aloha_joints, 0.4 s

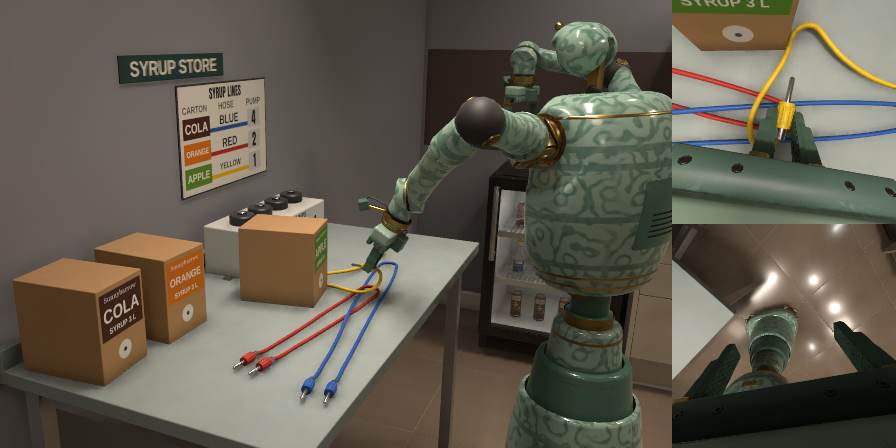R joints 127 44 -98 105 -106 121 -160, 430 -200 1202, 0 0 -100, 0 -100 0, 110. L joints 59 120 -95 132 54 -37 76, 258 534 937, 43 18 -88, 42 -91 2, 16. Torso joints 355. Base. Camera -873 1468 1460, 77 -57 -28, -59 -81 1
[1.031, 2.092, -1.659, 2.299, 0.937, -0.654, 1.327, 0.15, 2.224, 0.762, -1.709, 1.827, -1.850, 2.110, -2.797, 1.00, 0.355, 0.000, 0.000, 0.000]

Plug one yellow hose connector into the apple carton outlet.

[1.089, 2.008, -1.734, 2.155, 0.915, -0.749, 1.601, 0.00, 2.224, 0.762, -1.710, 1.827, -1.851, 2.110, -2.797, 1.00, 0.355, 0.000, 0.000, 0.000]
